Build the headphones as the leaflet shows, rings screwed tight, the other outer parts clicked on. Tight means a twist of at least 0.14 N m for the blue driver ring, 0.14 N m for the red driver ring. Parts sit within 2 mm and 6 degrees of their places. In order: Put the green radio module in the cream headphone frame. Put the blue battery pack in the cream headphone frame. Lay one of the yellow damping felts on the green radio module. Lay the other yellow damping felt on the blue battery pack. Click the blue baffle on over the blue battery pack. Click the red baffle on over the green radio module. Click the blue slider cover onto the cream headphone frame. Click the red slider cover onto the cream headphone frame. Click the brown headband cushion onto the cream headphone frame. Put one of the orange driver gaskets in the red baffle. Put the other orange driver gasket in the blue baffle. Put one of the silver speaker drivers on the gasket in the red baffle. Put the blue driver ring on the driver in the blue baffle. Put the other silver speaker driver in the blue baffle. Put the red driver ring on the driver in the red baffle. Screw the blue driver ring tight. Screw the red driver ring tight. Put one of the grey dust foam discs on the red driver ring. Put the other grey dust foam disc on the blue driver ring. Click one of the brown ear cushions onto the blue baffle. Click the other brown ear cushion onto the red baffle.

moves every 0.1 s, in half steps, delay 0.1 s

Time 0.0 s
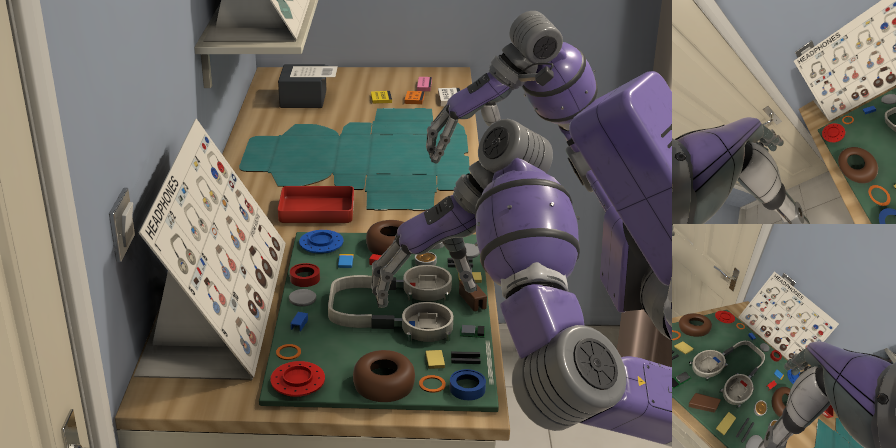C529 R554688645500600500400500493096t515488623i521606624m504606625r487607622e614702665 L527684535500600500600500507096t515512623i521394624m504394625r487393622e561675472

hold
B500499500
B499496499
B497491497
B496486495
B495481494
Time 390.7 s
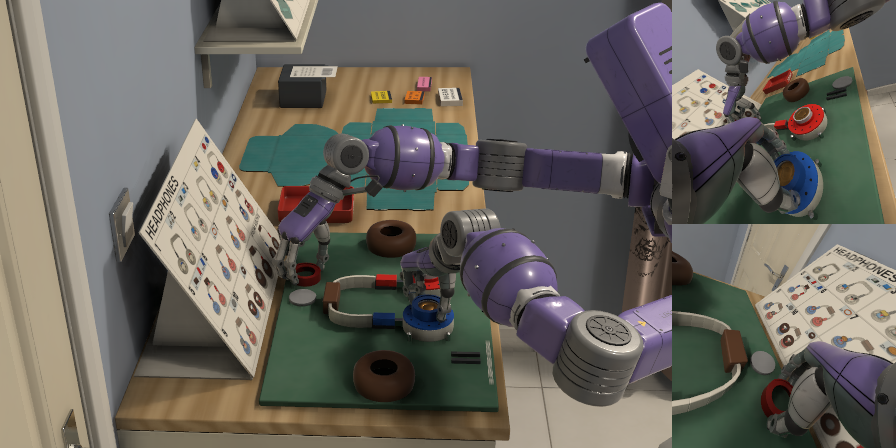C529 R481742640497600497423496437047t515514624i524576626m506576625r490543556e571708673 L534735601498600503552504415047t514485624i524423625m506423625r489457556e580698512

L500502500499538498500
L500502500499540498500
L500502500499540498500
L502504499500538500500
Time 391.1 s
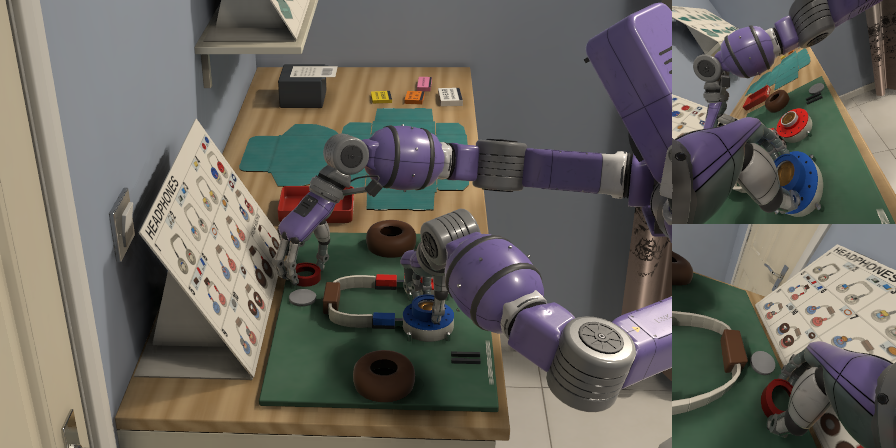C529 R482742640497600497423496437047t515514624i524576626m506576625r490543556e571708673 L534735601499600504527504404047t514485624i524423625m506423625r489457556e578701514

L502504499500538500500
L500502500500540500500
L500502500499540498500
L500502500499540498500
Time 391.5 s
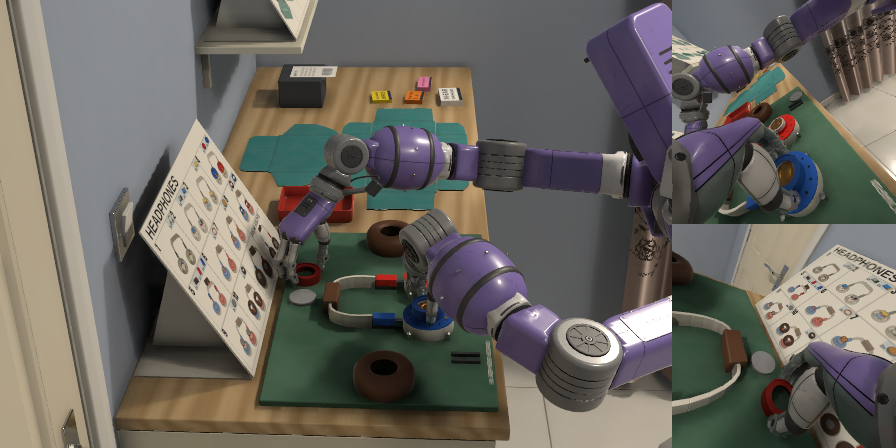C529 R482742640497600497423496437047t515514624i524576626m506576625r490543556e571708673 L534735600500600504499504400047t514485624i524423625m506423625r489457556e576704517

L500504500497540499500
L500504500498540501500
L500502500500540500500t503482497
L500502500500534500500
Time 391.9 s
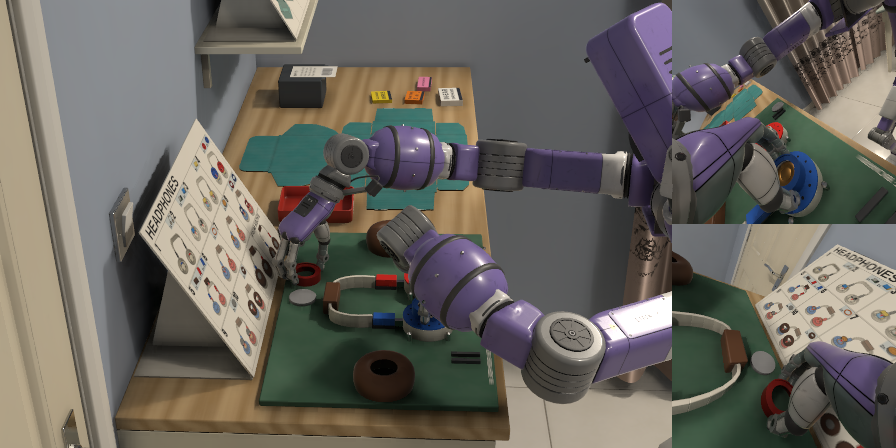C529 R482742640497600497423496437047t515514624i524576626m506576625r490543556e571708673 L534735600501600504471504404047t514485624i524423625m506423625r489457556e572706524

hold
hold
L502502499497500499500
hold
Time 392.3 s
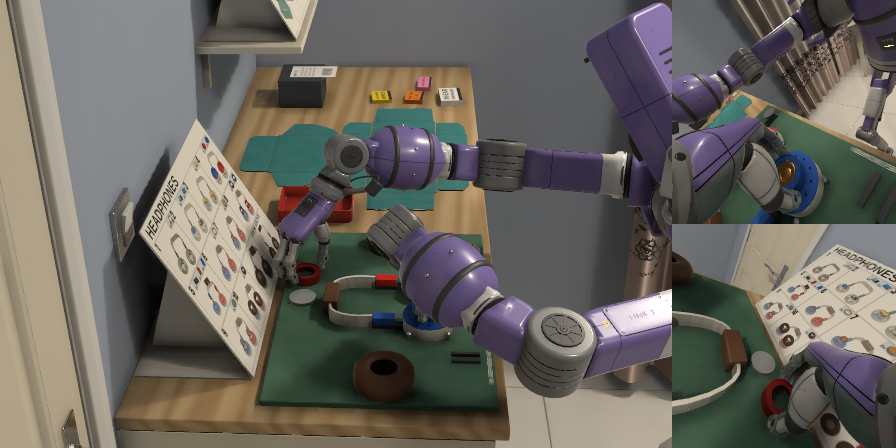C529 R482742640497600497423496437047t515514624i524576626m506576625r490543556e571708673 L534735600501600504460504408047t516485624i524423625m506423625r489457556e570707527

Lt500481497
hold
L502502499500500500500
hold
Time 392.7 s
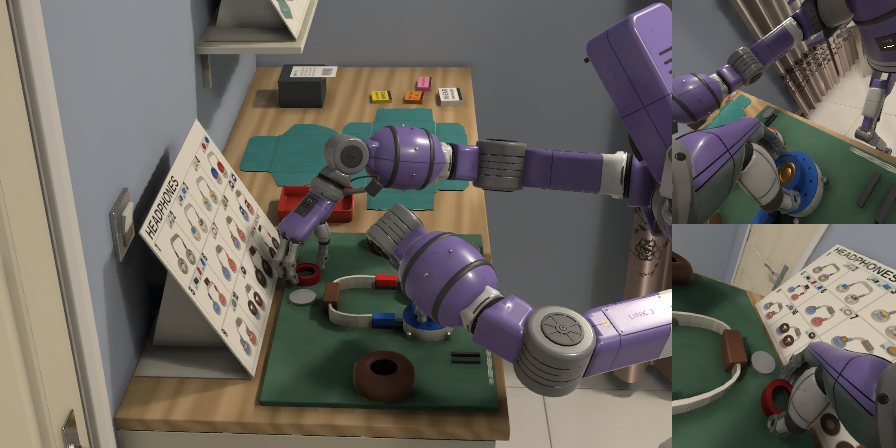C529 R481742640497600497423496437047t515514624i524576626m506576625r490543556e571708673 L534735600501600503460504409047t515485624i524423625m506423625r489457556e570706528

hold
R500494500 Lt501489499i500505500m500505499
R500486500 L499502498t500498500i500501500m500501500
R500480500 Lt500501500i500499500m500499500
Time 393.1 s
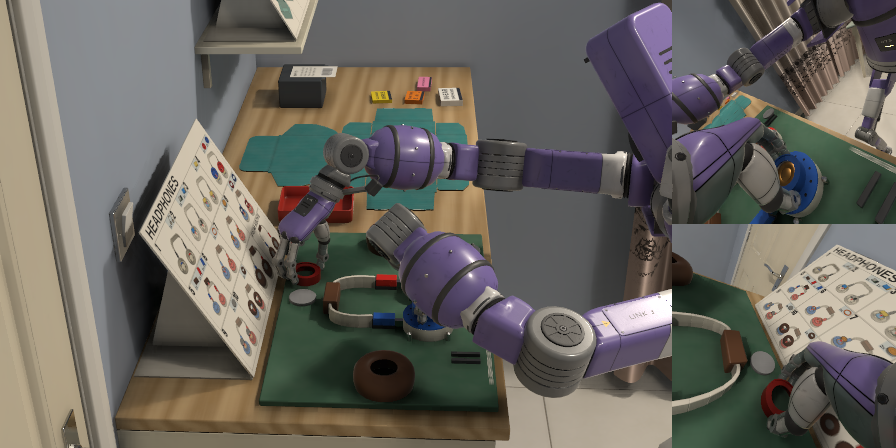C529 R481741641497600497423496437047t515514624i524576626m506576625r490543556e571707673 L534735600501600504460504409048t515486624i524423625m506423625r489457556e570707528

R502478499 L500502500499496498500t500501500i500499500m500499500
R502478499500498500500 L500500500500484500500t500502500i500498500m500498500
R502478499500496500500 L500500500500470500500t500502500i500497500m500497500
R504480501500494500500 L502500499500462500500t500507500i500493500m500492500r500501503
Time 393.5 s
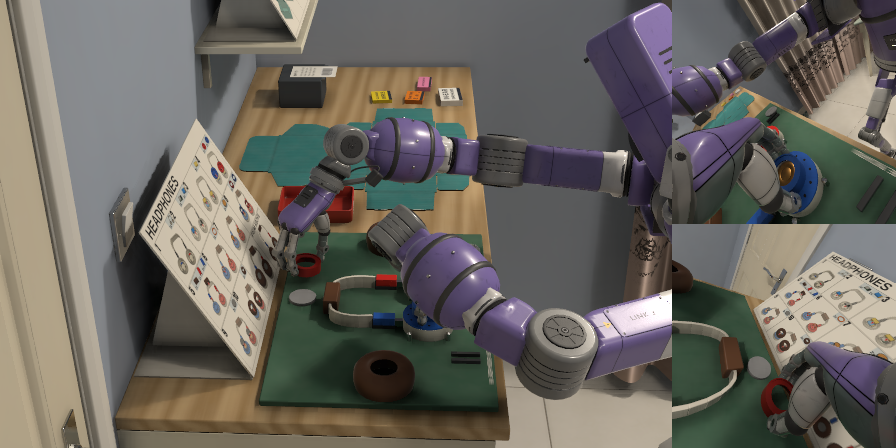C529 R482737641497600497423496436046t515514624i524577626m506576624r490543556e571705672 L534735600501600504466504406052t514488624i524421625m506421626r489457556e570707527

R508484504500492500500i500493499m500493499 L500500500500460500500t500505500i500493500r500501505
R511490507500490500500 L500500500500460500500r500501505
R510494505500488500500 L500498500500460500500r501501505e518488471
R510496505500486500500 L500498500500460500500r501501505
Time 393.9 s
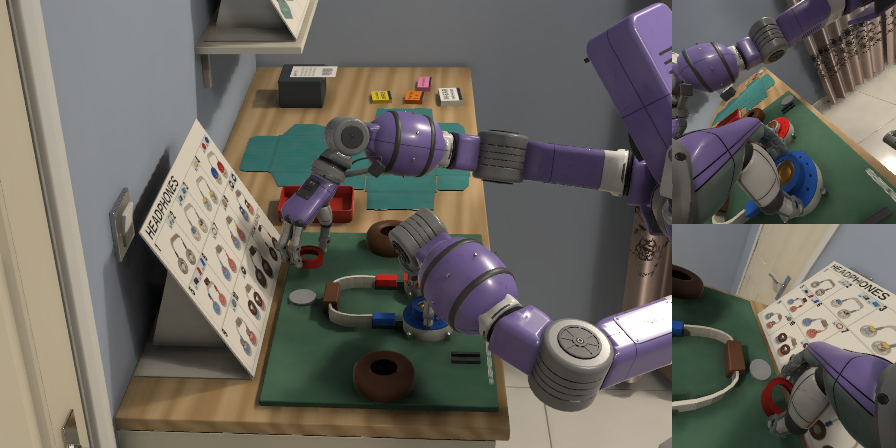C529 R483734641497600497427495432046t515515624i524577626m506576625r490543556e571703672 L534735600500600504494504400064t514493624i524414625m506414626r489458561e574706520

R512496504500486500500 L500500500500462500500r501501504
R512494504500486500500 L500500500500462500500
R513496506499484498500 L500502500500460500500r500501501
R513494506500484500500 L500500500501460502500
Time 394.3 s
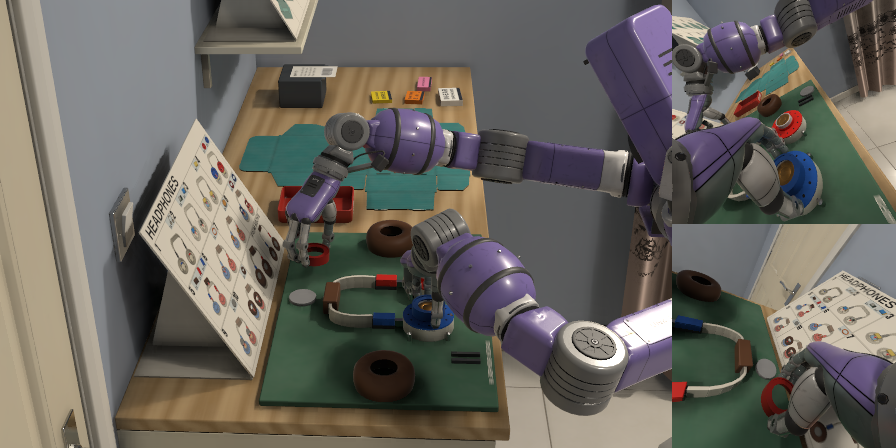C529 R486733642497600496435495424046t515515624i525577626m506576625r490543556e571703673 L534735600500600503522503403065t514494624i524414625m506414626r490459565e577704515

R514494504500484500500 L500500500501460502500
R515496506500484500500 L501498502502462499500e509482491
R513496506500484500500 L500498500502462499500
R515496506500484500500 L500498500500460500500
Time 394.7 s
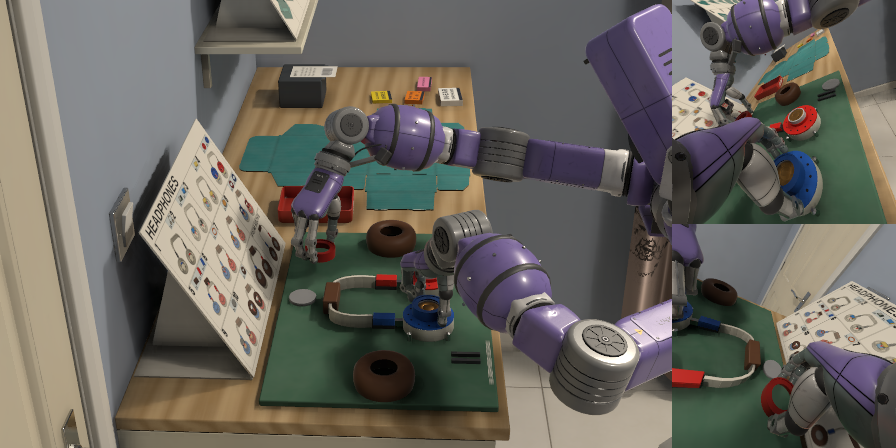C529 R489732643497600496444495417046t515515624i525577626m506576625r490543556e571702673 L534735601498600503549504413065t514494624i524414625m506414626r490460566e579702513

R514496504499484498500 L502500499500460500500
R515496508499484498500 L501500502500462500500
R515496506500484500500 L501500502500462500500
R515496506502484499500t502515498i498493499 L499500503500460500500
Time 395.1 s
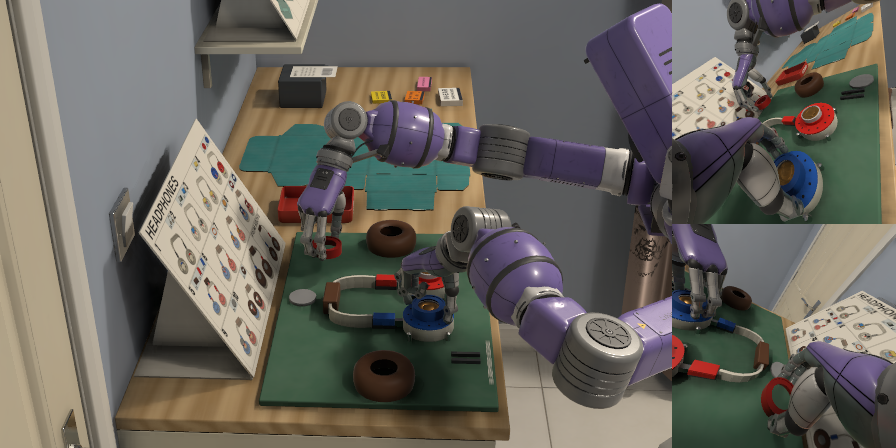C529 R492731644498600495454495411046t515515624i525577626m506576625r490543556e571701672 L534735600497600503571504430065t514494624i524414625m506414626r490460566e580699512

R515496506500484500500 L499500503500460500500
R514494504500484500500 L500500500500462500500e492482515
R513496508500484500500 L500498500500460500500
R513494506500484500500 L500498500498460501500
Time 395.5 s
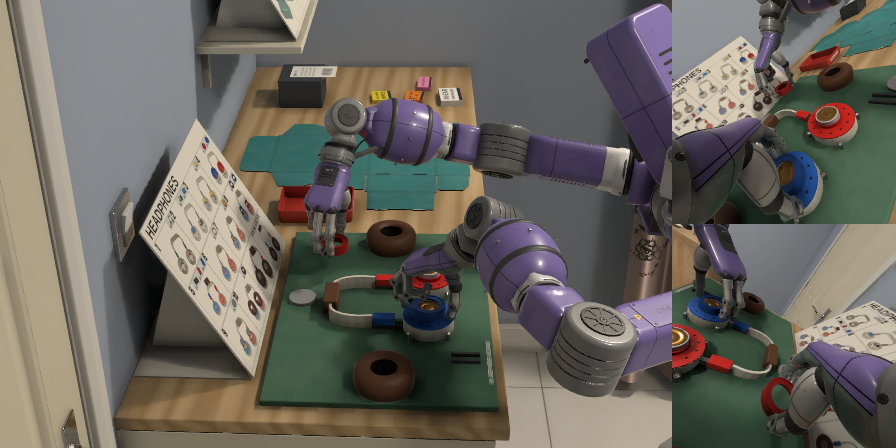C529 R494730646498600496465495406047t515514624i524577626m506576625r490543556e571699672 L534735601497600502588504453065t514494624i524414625m506414626r490460566e578696515

R512498504502484499500e498472463 L500500500498462501500
R513496502502486499500e501484485 L500500500500462500500
R518496503502486499500 L500500500500460500500
L500502500500460500500
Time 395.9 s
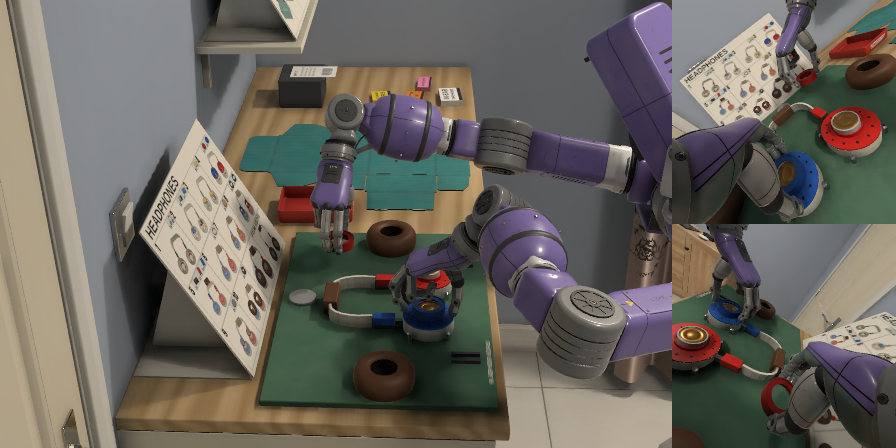C529 R497729646499600496475496403047t515514624i524577626m506576625r490543556e571695667 L534735600496600501598504479065t514494624i524414625m506414626r490460566e576693520

R507500502499496498500 L499502503500462500500
R505498503499496498500 L500500500500462500500
R509496501500492500500 L499500498499460498500
R510496505500490500500 L500500500497460499500
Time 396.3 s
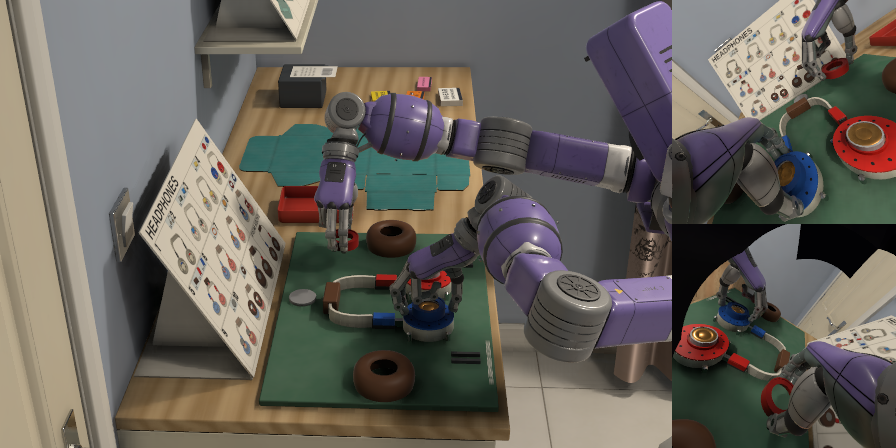C529 R499729647500600496479496402047t515514624i524577626m506576625r490543556e571696669 L534735600496600500600504507065t514494624i524414625m506414626r490460566e573691526

R510496505500490500500e501492491 L501500502498462501500e487486538
R509496503500490500500 L500498500500462500500
R509498501500492500500 L500498500500462500500e494478538
R505498503 L500500500500460500500e499462540
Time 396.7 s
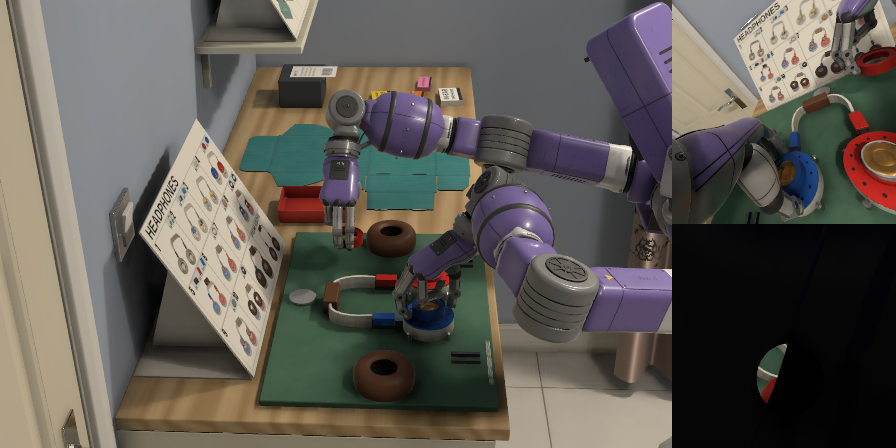C529 R501728648500600496487496401047t515514624i524577626m506576625r490543556e571695667 L534735600497600499594503535065t514494624i524414625m506414626r490460566e570689534

R503500503500498500500 L499500503498464501500e503454539
Re501498496 L500498500500476500500
R500500500e499494492 L500498500
Rt500515498
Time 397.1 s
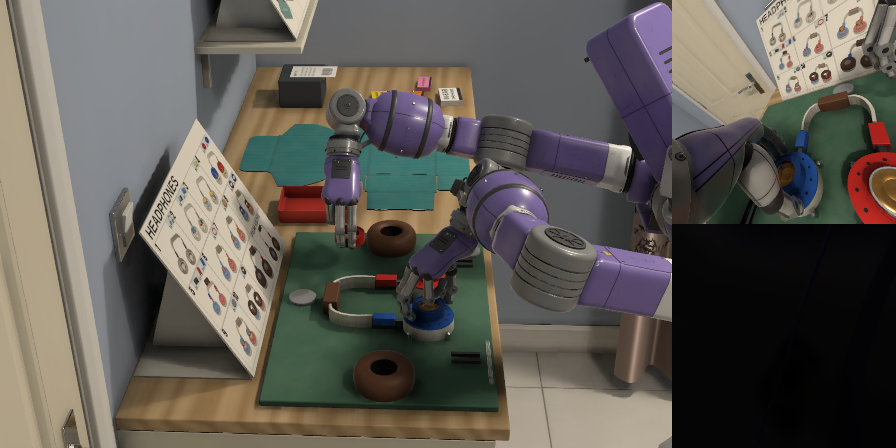C529 R501728648500600496488496401047t515514624i524577626m506576625r490543556e571695669 L534735601497600498584504554065t514494624i524414625m506414626r490460566e570682541

hold
hold
Lt501497500i500503500m500503500
Lt501494500i500505500m500505500
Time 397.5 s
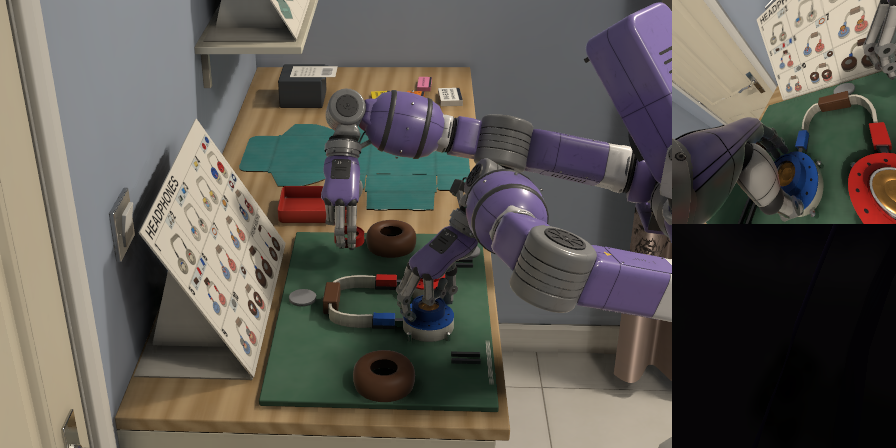C529 R501728648500600496488496401047t515514624i524577626m506576625r490543556e571694667 L534735601497600498584504554065t514493624i524414625m506414626r490460566e570682541

Li500505500m500505500
Lt500495500i500505500m500505500
Lt500496500i500505500m500505500
Lt500496500i500505500m500505500
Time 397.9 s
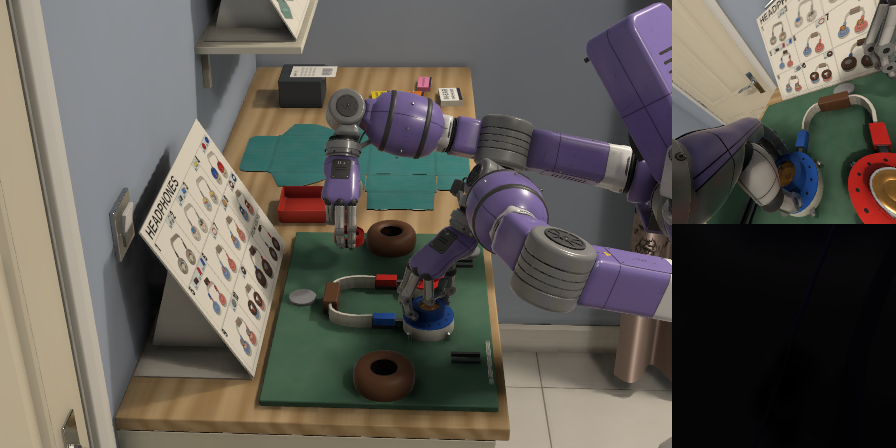C529 R501728648500600496488496401047t515514624i524577626m506576625r490543556e571694667 L534735601497600498584504554053t515487624i524420625m506420626r490460566e570682541

Lt500496500i500505500m500506500
Lt500499500i500501500m500501499
L500502500t500493500i499503500m500504499r500500499
Lt500487498i499505499m500506498r500500497
L500504500t501483498i499507499m500508498
Lr500500497
Lt501483498i499508499m500510498r500500497
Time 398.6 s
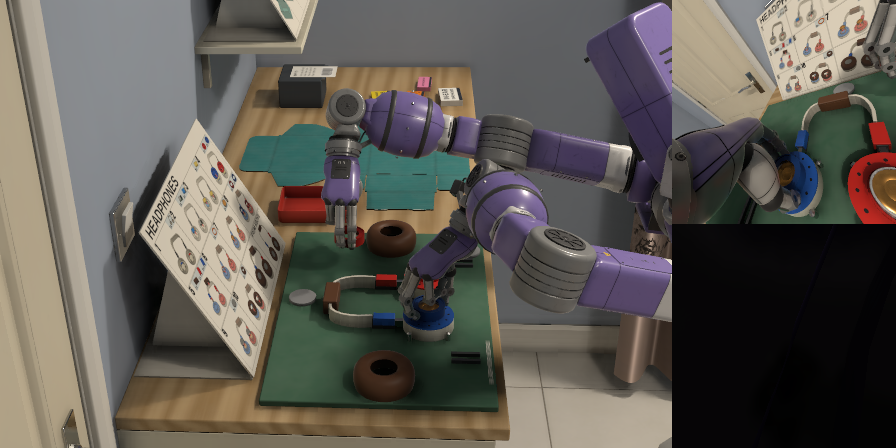C529 R501728648500600496488496401047t515514624i524577626m506576625r490543556e571694667 L534735601497600498584504554047t515485624i524423625m506422625r490460563e570682541

hold
Lr500500497
Lr500500497
hold
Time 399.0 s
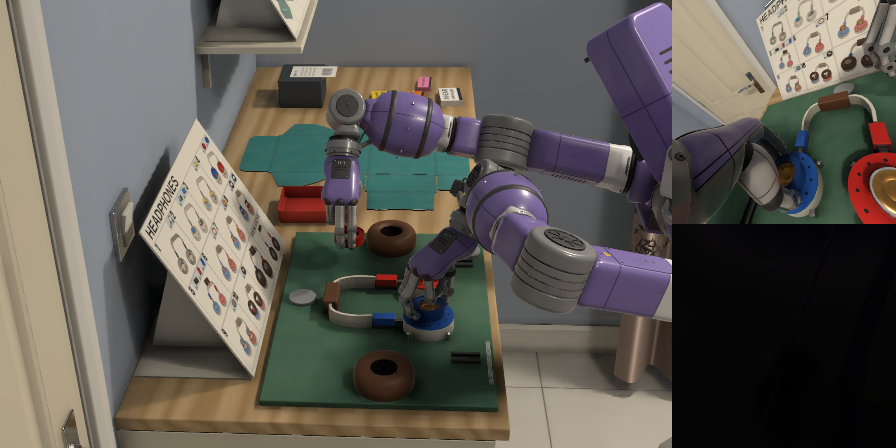C529 R501728648500600496488496401047t515514624i524577626m506576625r490543556e571694667 L534735601497600499584504554047t515485624i523424625m507423625r490460560e570682541

Lr500499498
L500504500498502501500
L500504500498514501500
L500502500500526500500m499509498r500499499
